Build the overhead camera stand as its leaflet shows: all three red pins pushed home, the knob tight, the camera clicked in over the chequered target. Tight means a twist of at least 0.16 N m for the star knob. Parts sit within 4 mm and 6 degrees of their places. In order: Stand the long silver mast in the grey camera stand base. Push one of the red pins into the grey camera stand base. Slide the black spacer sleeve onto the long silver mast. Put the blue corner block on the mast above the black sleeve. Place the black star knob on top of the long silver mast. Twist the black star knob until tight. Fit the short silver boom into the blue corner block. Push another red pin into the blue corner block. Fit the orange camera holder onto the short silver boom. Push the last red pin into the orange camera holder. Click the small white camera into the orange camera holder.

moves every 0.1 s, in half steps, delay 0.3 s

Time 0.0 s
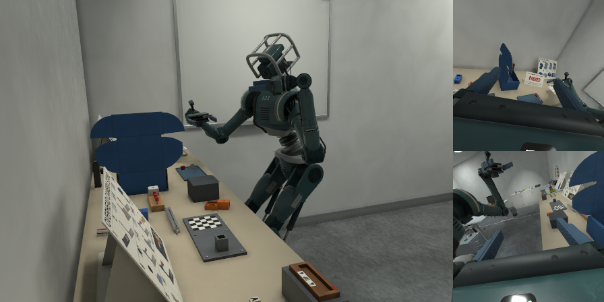C512 R469563725542507409409507459110e487600824 L526515647403507523522487597110e588586628

hold
R500496500 L500496500
R500488500e500488500 L500488500e500488500
R500476500e500474500 L500476500e498476501
R500464500e500464500 L500464500e498464501
R500456500e497458499 L500456500e501454497
R500448500e496454499 L500448500e504448494
R500450500e497456499 L500450500e503450497
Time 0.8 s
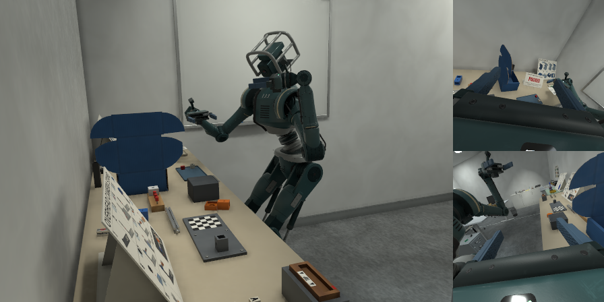C512 R469560725542507409409507459110e487597824 L526511647403507523522487597110e588584628

R500456500e500458500 L500456500e500456500
R500460500e500458500 L500460500e500460500
R500464500e501460502 L500464500e499464503
R500460500e500460500 L500462500e501462502
R500458500e500460500 L500458500e500458500
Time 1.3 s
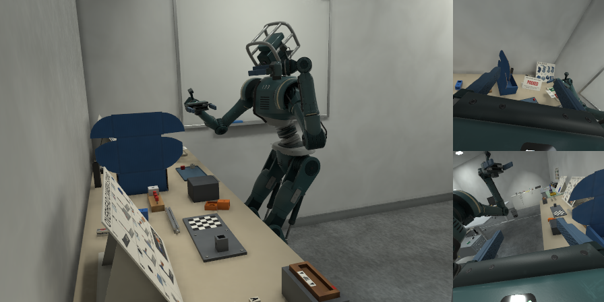C512 R469548725542507409409507459110e486585823 L526499647403507523522487597110e588571627

R500458500e500458500 L500456500e499456498
R500458500e500458500 L500458500e500458500
R500460500e502460499 L500460500e501460502
R500460500e502460499 L500460500e501460502
R500460500e500458500 L500460500e498460501
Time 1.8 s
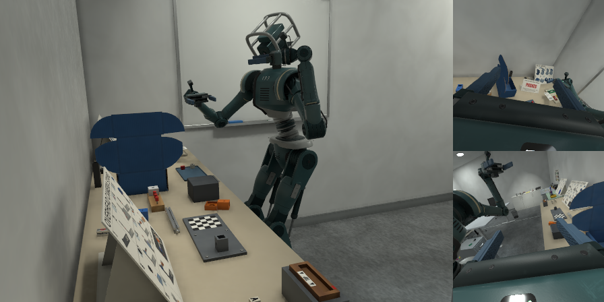C512 R469536725542507409409507459110e486574824 L526487647403507523522487597110e588560627

R500460500e500460500 L500460500e498460501
R500458500e500458500 L500458500e500458500
R500462500e503460501 L500462500e499464503
R500474500e505466502 L500474500e496474508
R500488500e505480502 L500486500e496488508
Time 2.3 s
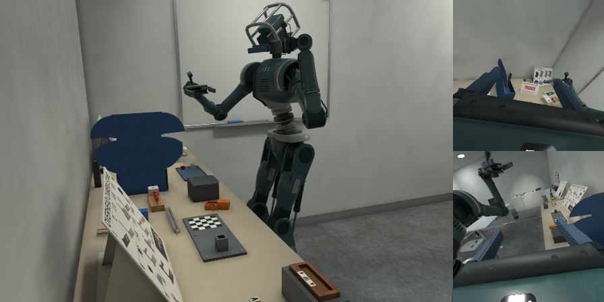C512 R469525725542507409409507459110e486563824 L526476647403507523522487597110e588549627

hold
hold
hold
hold
hold
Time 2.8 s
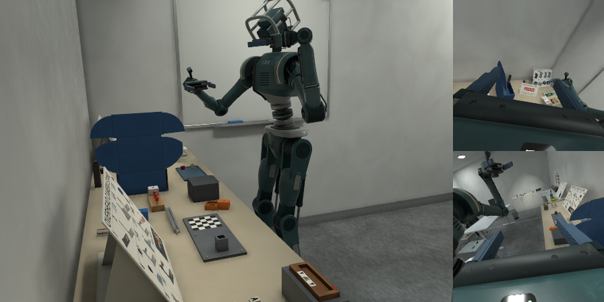C512 R469520726542507409409507459110e487556824 L526471647403507523522487597110e588543628

R490500514503510501460 L481512500497500497460
R481504530505520502460 L457528498496500495460
R471508549505530502460 L438546499494498494460
R461510563508538504467 L429560498491498493467
R451512577510548503500 L431576497492498490500
R446514587510554505500 L439588496492498490500
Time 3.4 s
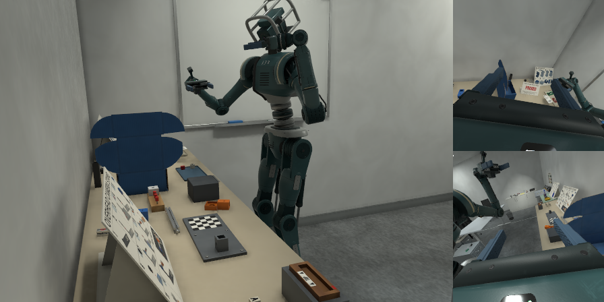C512 R467520730532510406405506468094e489555828 L520475646403510523522488597094e588544628

R445514594512554504500e569466592 L446594498492498490500
R445514596513556502500e569462579 L449596499492498490500
R446514594513554500500e567462567 L453598498490500491500
R448512591512552498500e563472552 L459600498490500491500
R454512580510546499500 L467596497492498490500
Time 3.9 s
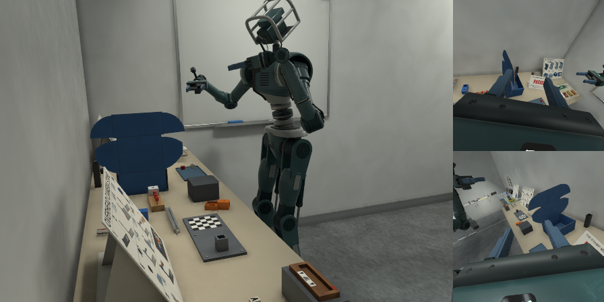C512 R455523750491519402401504510065e503549853 L504495645404519520519493598065e588554636

R463510569510540499500 L474586499495498491500
R471508551508530499500 L480568499495500493500
R481506535504520499500 L487546498496500495500
R490504519502510499500 L494524500
hold
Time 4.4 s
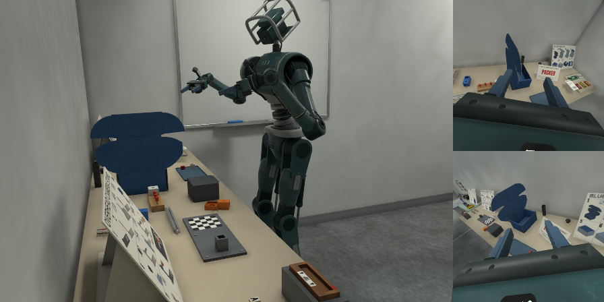C512 R442527772450529418415501552065e518543865 L494521645406529518519499598065e593563647

hold
hold
B500501500
B502503500
B504506500
B505510499
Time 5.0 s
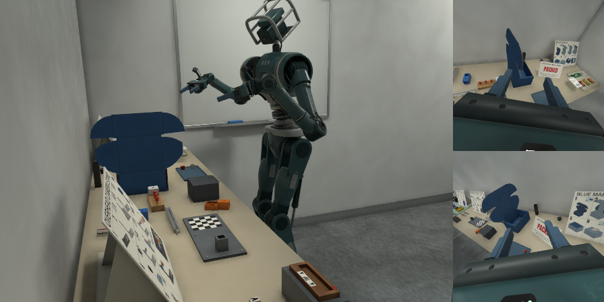C512 R440527777443531424420500560065e521543865 L492528645407531518519500598065e594565649

B507513499
B509516499
B510519499
B511522498
B513524498
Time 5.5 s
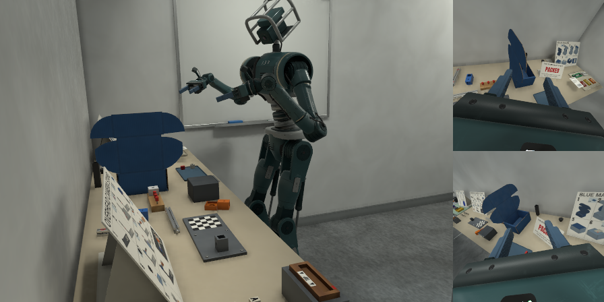C512 R439527772443531424420500560065e520543860 L491527639407531518519500598065e593565645

B515527498
B516530498
B517532498
B518533497
B519535497
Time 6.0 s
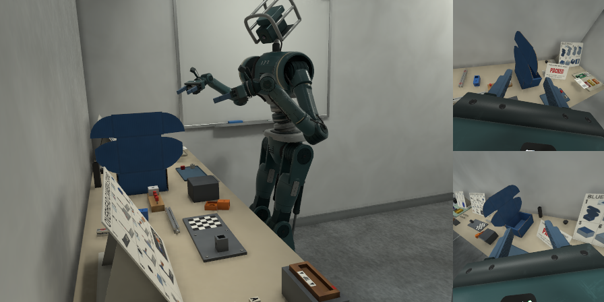C512 R438527758443531424420500560065e519543847 L488527626407531518519500598065e591565631

B520537497
B521538498
B521539497
B521539497
B521539497
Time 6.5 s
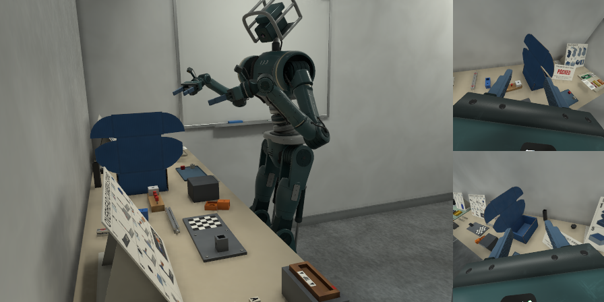C512 R435527738442531425421500561065e518543827 L484527605407531519520500598065e587565610

B522539497
B521539497
B521539497
B521538498
R500500500 B520537498
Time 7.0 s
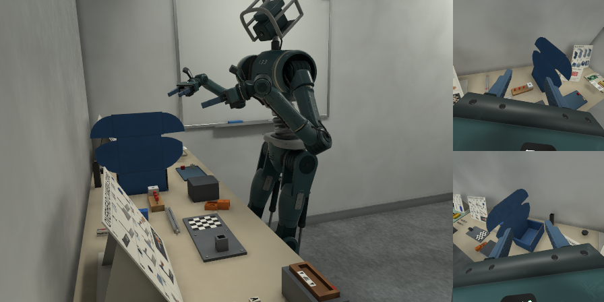C512 R432527716441531425422500562065e515543804 L480528582407531520521500598065e582565586

B519536497
B519534497
B518532498
B516530498
B515528498
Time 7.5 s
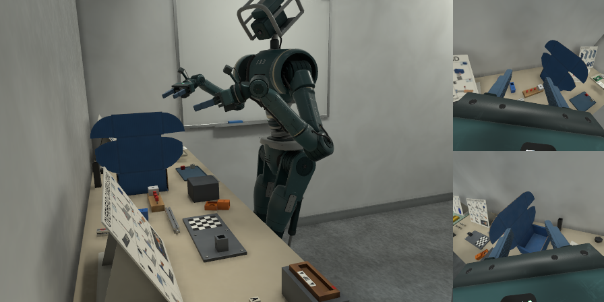C512 R429527696440531426422500563065e513543781 L476528562407531521522500597065e578565563

B514526498
B512523498
B510520498
B509517499
B508514499
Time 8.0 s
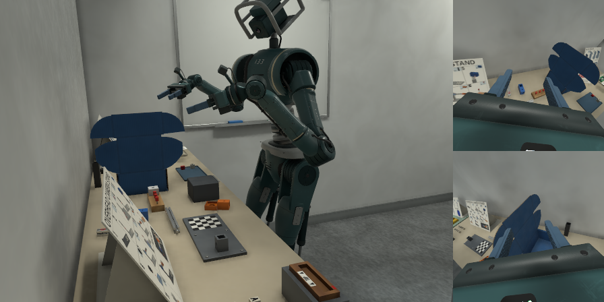C512 R426527678440531427423500563065e511543764 L471528544408531522523500597065e574565545

B506510499
B504507500
B502504500
hold
hold
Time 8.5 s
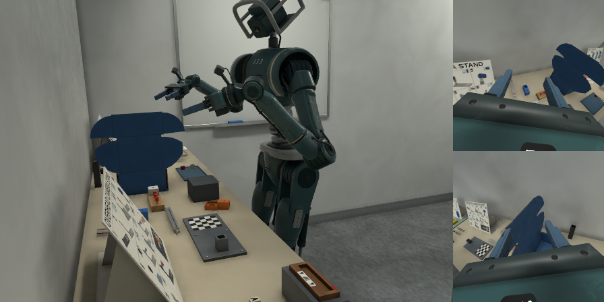C512 R424527670439531427423500564065e510543754 L469528535408531522524500597065e572565535

L493524509499510496487
L485554516495520493500
L476584521494530489500
L470602530493538486500
L467614533490542484500e473500495
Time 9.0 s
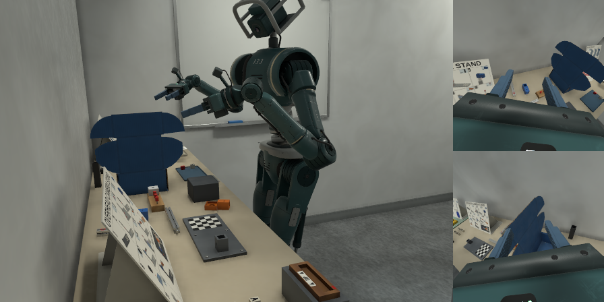C512 R425527670439531427423500564065e510543753 L469529536409532525526500596061e572565534

L468620535490544484500e459502498
L468620535490544484500e450502497
L469618532488544485500e441500496
L469618532485544488500e432498499
L468618530483544489500e424496506
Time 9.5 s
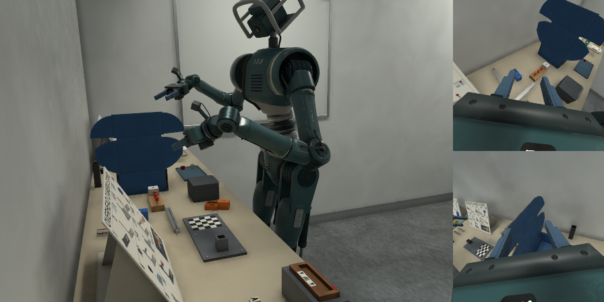C512 R424527669439531427423500564065e510543753 L460560544429546554561501579052e567565533

L470620530483544489500e415494511
L470618528484544491500e410490515
L475606524485538493500e414488520
L480592520487532492500e423486523
L486570515492518494500
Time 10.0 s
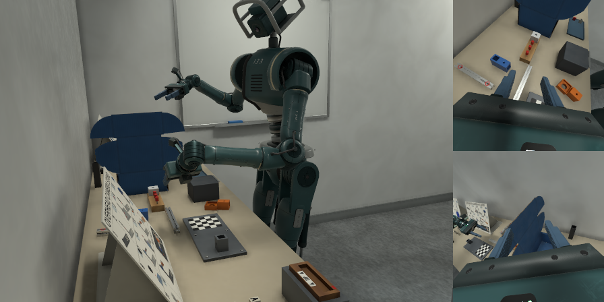C512 R424527669439531427423500564065e510543753 L452592552461560570588501548052e548565534

L491548512
L496526508498500501500
L499514504
hold
L500504500
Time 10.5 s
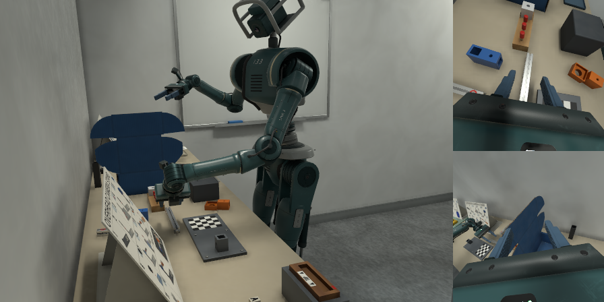C512 R424527669439531427423500564065e510543753 L448612556478566571595500530052e531562539

hold
hold
hold
L500518506
L498538511
L497546514500498500500
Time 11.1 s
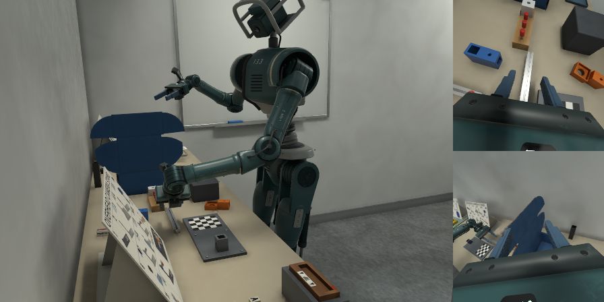C512 R424527669439531427423500564065e510543753 L448613556477567571595500530052e530563540

L497544514
L498544511
L498538511500498500500
L498522507
hold
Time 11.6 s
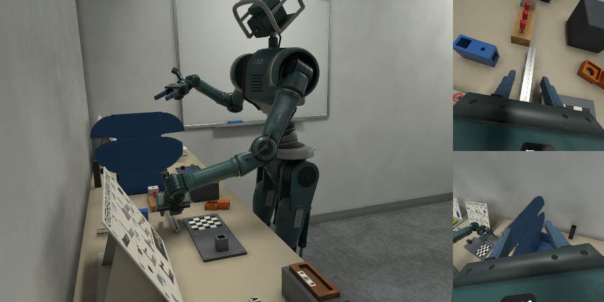C512 R424527669439531427423500564065e510543753 L447622559477567571595500531052e528563543

L501508504497500499460
L501508504497500499460
L499508503498500501460
L499508503500500500468
hold
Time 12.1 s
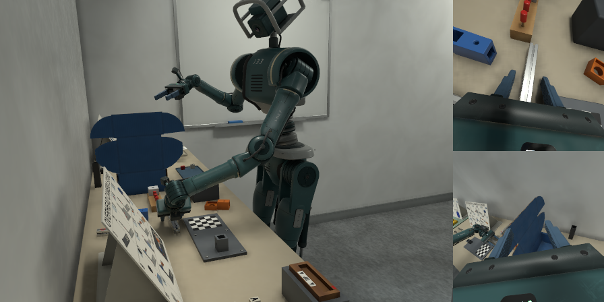C512 R425527669439531427423500564065e510543753 L447626560477567571595499532050e526563545

hold
hold
hold
hold
hold
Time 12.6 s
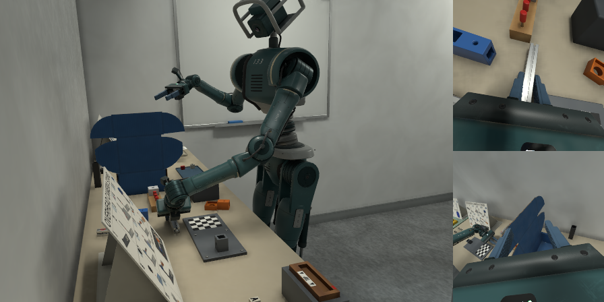C512 R425527670439531427423500564065e510543753 L447626560477567571595499532019e526563545

L501496497
L503472490
L504454482
L508454476
L507468478
hold
L499496498
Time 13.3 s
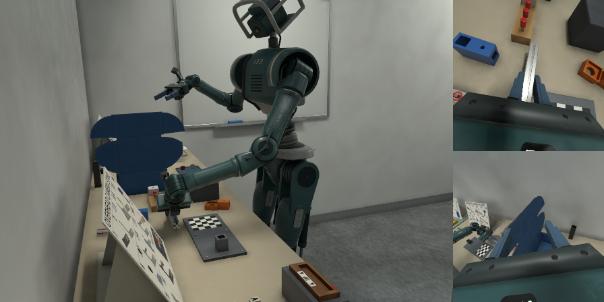C512 R424527669439531427423500564065e510543753 L447620558477567570595500532019e529563543

hold
hold
L506488492491498499500
L513474483482498496500e526504484
L522460473469500492500
L528450465462500488500
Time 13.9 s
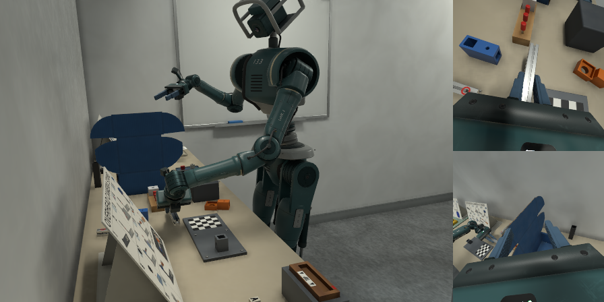C512 R424527669439531427423500564065e510543753 L448617556477567570595499532019e530562540

L536442453455500486500
L546440443450500484500
L551442435447500483500
L553448430447502483500e516466460
L558450426445502484500e515466465
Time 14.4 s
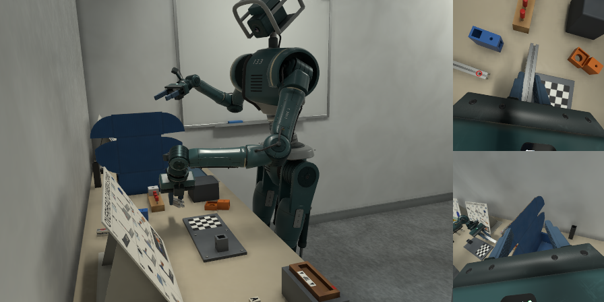C512 R424527669439531427423500564065e510543753 L453608549482584551595501533019e538560532

L562452425445500482500e516462462
L562452423445500482500e515444454
L561458421445502482500e515430448
L563470420446502481500e515426452
L563482422446500481500e514436463
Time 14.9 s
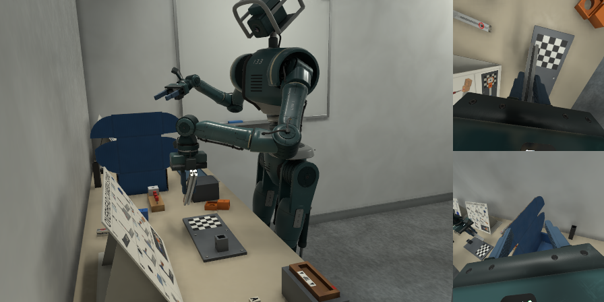C512 R424527669439531427423500564065e510543753 L470592529498600498595502531019e544550520

L558494430450500484500e512448474
L551504439457500486500e509466484
L539514454466500489500e503478490
L526524467478500491500e498486494
L515530482488500496500e494496500
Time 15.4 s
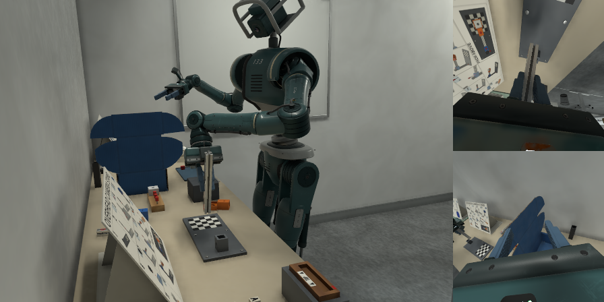C512 R424527669439531427423500564065e510543753 L487585509515586451595501530019e548533509

L504530494e492502503
L501524502
L499512503
L501506502
L500502500
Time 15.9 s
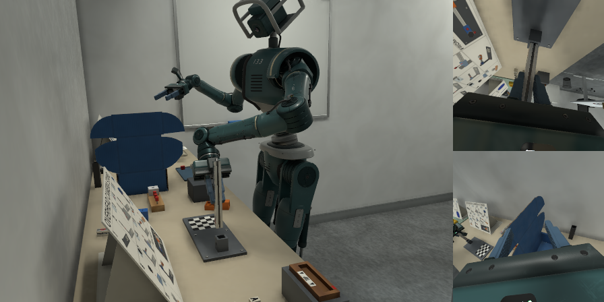C512 R424527669439531427423500564065e510543753 L493591501520574436595500530019e548530508

hold
hold
L504502488499498498500
L508504476499496498500
L510508473500496500500
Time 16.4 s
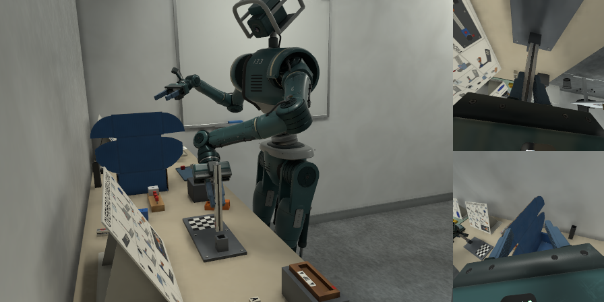C512 R424527669439531427423500564065e510543753 L493593501520574436595500530019e547531508

L506508481500496500500
L503510490
L501512497
L500514500
L501514502
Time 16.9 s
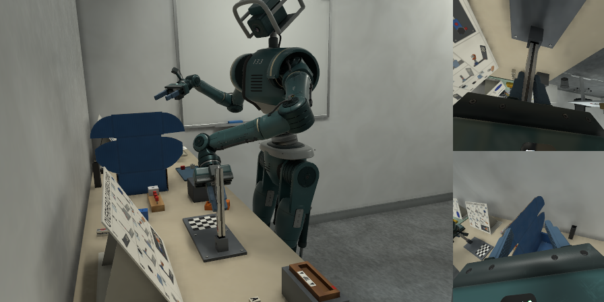C512 R425527669439531427423500564065e510543753 L495594496523574436594500534019e549530508

L500510500
hold
hold
L501514502
L501530502
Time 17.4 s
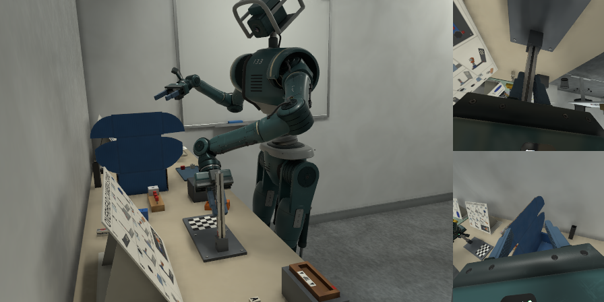C512 R424527669439531427423500564065e510543753 L495598496523574436594500533019e548531508

L501534502
L501528502
L501522502
L501518502
L501510502
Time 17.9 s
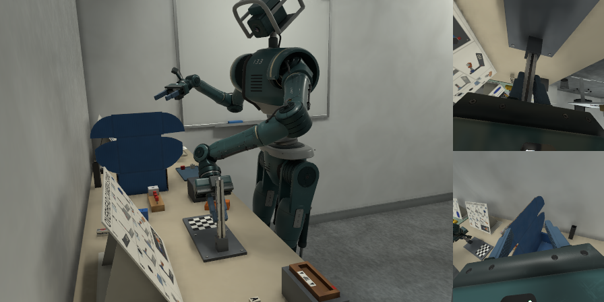C512 R424527669439531427423500564065e510543753 L495603496523573436594500534019e547533509

hold
hold
L500506500502500499518
hold
hold
hold
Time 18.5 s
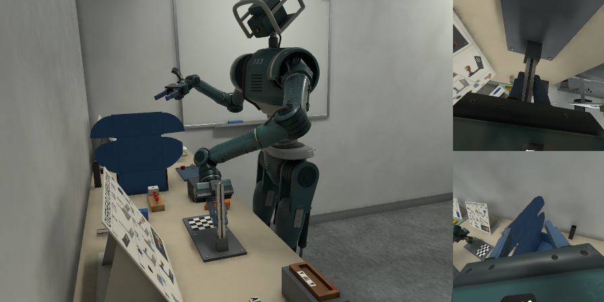C512 R425527669439531427423500564065e510543753 L495606496523573436594500534019e547535510

L499488509
L494472524
L479460531
L460456529e463488505
L440466511e446486509
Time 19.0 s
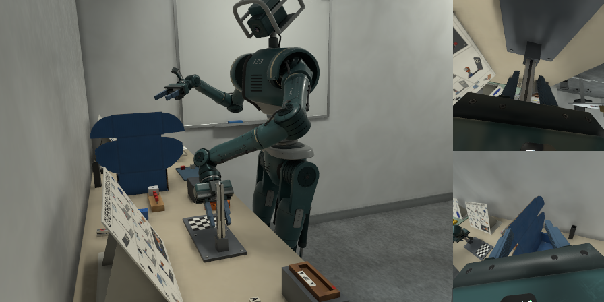C512 R424527669439531427423500564065e510543753 L495606496523574436594499534037e547535510

L421484488
L422498477
L438500480
L462500488498502501500
L483500495
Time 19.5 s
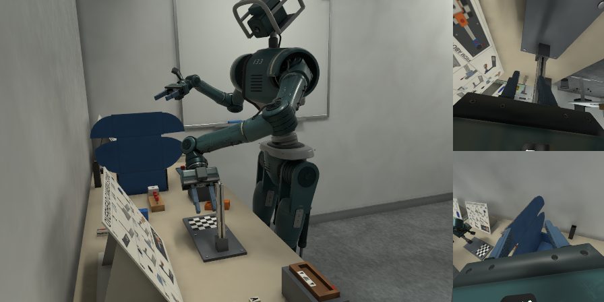C512 R425527669439531427423500564065e510543753 L485597501523574437594500534037e536533512

hold
hold
hold
L492502520510500503516
L481504543519500506500
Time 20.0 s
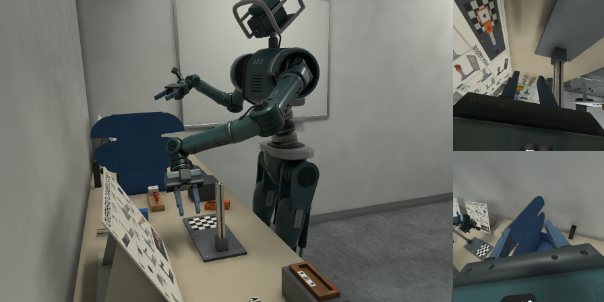C512 R424527669439531427423500564065e510543753 L473597498523574436594500533037e529533516

L469506568531500508500
L461508586540500511500
L452508604547500513500
L448508614552500515500
L446506621555500516500
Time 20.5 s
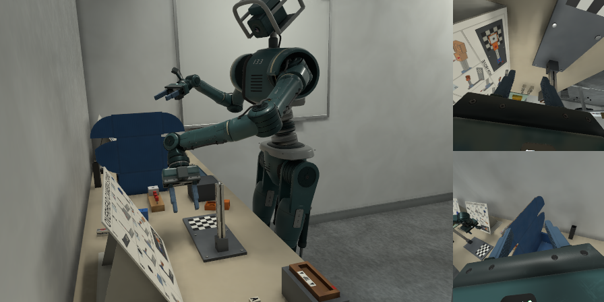C512 R424527669439531427423500564065e510543753 L468598508519584450594499533053e528534517

L446504621555500516500
L446502621555502516500
L445502624555502518500
L445500624555500518500
L444498622555500516500
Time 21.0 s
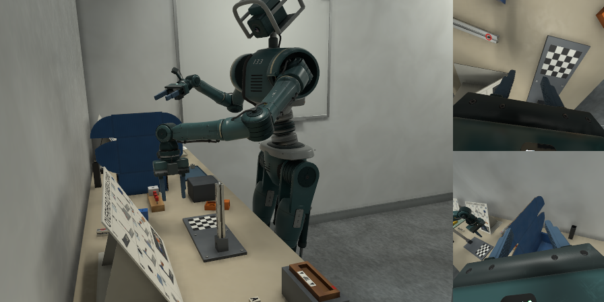C512 R424527669439531427423500564065e510543753 L453600540504600495595498532053e523538521

L447498619553502517500e483540547
L449498612551502518500
L456500597544500516500
L464506579534500511500
L480518550519500506500
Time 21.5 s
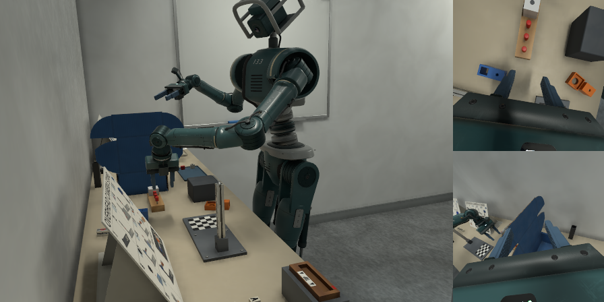C512 R424527669439531427423500564065e510543753 L438600572488589543595498530053e518546531

L489526523508500504500
L497524510
L499514504
L500506500
L500504500
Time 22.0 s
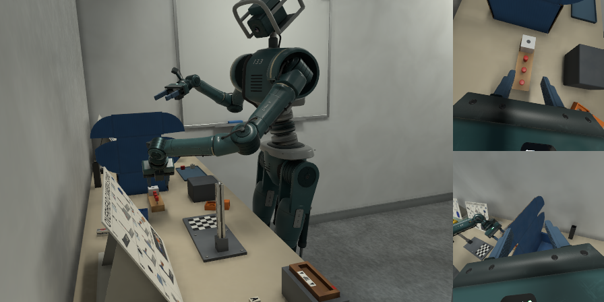C512 R424527669439531427423500564065e510543753 L431604587482577561596499530053e514552541

hold
hold
hold
L496510489500496500480
L491524480500494500500
L491536486
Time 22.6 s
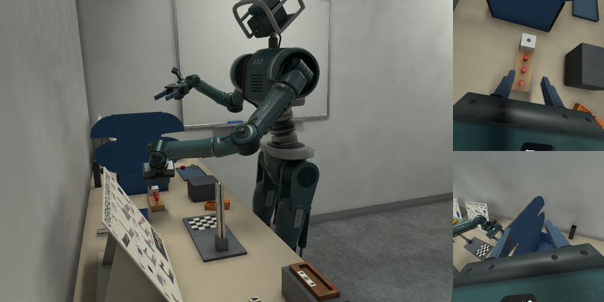C512 R424527669439531427423500564065e510543753 L431605587481577561596500530053e514553542

L494540500502498499500
L496538508
L497532510
L498520505
hold
